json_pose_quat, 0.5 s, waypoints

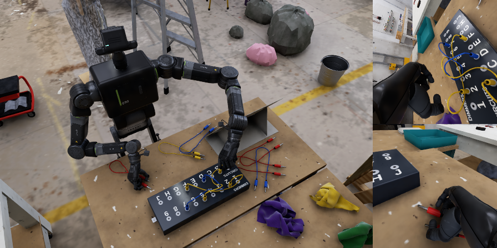R 351 -107 5, 41 29 -87, 57 -82 0, 19, tips 15 22 107, 17 69 107, 6 43 75, -10 41 66, -21 39 59. L 576 269 220, 41 10 -91, -25 97 0, 17, tips 17 -24 107, 17 -69 108, 6 -43 74, -10 -41 66, -22 -39 59. Base. Camera 1092 -207 1365, -57 28 -77, 47 88 -3
{"right": {"position": [0.351, -0.107, 0.005], "rotation": [0.079, -0.922, -0.290, -0.246], "gripper": 0.019, "thumb": [0.015, 0.022, 0.107], "index": [0.017, 0.069, 0.107], "middle": [0.006, 0.043, 0.075], "ring": [-0.010, 0.041, 0.066], "little": [-0.021, 0.039, 0.059]}, "left": {"position": [0.576, 0.269, 0.220], "rotation": [0.214, -0.124, 0.969, 0.026], "gripper": 0.017, "thumb": [0.017, -0.024, 0.107], "index": [0.017, -0.069, 0.108], "middle": [0.006, -0.043, 0.074], "ring": [-0.010, -0.041, 0.066], "little": [-0.022, -0.039, 0.059]}, "base": [0.000, 0.000, 0.000]}

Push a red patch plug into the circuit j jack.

{"right": {"position": [0.350, -0.106, -0.001], "rotation": [0.077, -0.922, -0.291, -0.245], "gripper": 0.018, "thumb": [0.015, 0.023, 0.106], "middle": [0.006, 0.044, 0.075], "little": [-0.021, 0.040, 0.059]}, "left": {"rotation": [0.214, -0.123, 0.969, 0.026], "index": [0.017, -0.069, 0.107], "middle": [0.006, -0.043, 0.075], "ring": [-0.010, -0.041, 0.065]}}
